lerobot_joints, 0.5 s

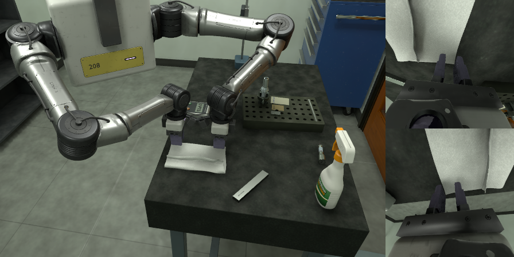R joints 71 -4 -100 106 -111 87 -122, 292 134 32, 0 0 -100, 81 -58 0, 23. L joints 86 58 -115 127 71 -69 -52, 378 255 34, 0 0 -100, -81 58 0, 20. Torso joints 363. Base. Camera 1060 -175 722, -71 34 -62, 44 90 -1
{"right_j1.pos": 70.8, "right_j2.pos": -4.1, "right_j3.pos": -100.4, "right_j4.pos": 106.0, "right_j5.pos": -110.6, "right_j6.pos": 87.2, "right_j7.pos": -122.2, "right_grip.pos": 25, "left_j1.pos": 86.0, "left_j2.pos": 57.6, "left_j3.pos": -114.7, "left_j4.pos": 126.8, "left_j5.pos": 70.8, "left_j6.pos": -69.2, "left_j7.pos": -52.3, "left_grip.pos": 22, "t1.pos": 362.6, "forward.pos": 0.0, "left.pos": 0.0, "turn_left.pos": 0.0}

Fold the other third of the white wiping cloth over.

{"right_j1.pos": 69.2, "right_j2.pos": -3.9, "right_j3.pos": -102.5, "right_j4.pos": 104.6, "right_j5.pos": -112.8, "right_j6.pos": 85.2, "right_j7.pos": -122.8, "right_grip.pos": 25, "left_j1.pos": 83.1, "left_j2.pos": 56.2, "left_j3.pos": -115.3, "left_j4.pos": 125.2, "left_j5.pos": 67.8, "left_j6.pos": -67.3, "left_j7.pos": -51.2, "left_grip.pos": 22, "t1.pos": 362.2, "forward.pos": -0.2, "left.pos": 0.1, "turn_left.pos": 0.0}
